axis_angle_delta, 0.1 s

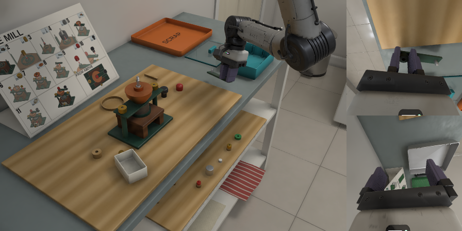R 583 -213 1225, 0 0 -100, 0 100 0, 94. L -152 135 912, 26 -2 -96, -32 -95 -7, 21. Base. Camera 829 525 1526, -68 -42 -60, -53 85 0

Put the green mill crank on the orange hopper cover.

right position: 0.0 0.0 0.0
left position: 0.5 -0.3 0.8; rotation: -0.17 0.27 -0.95 1.6; gripper: 1.3
base: 0.0 0.0 0.0
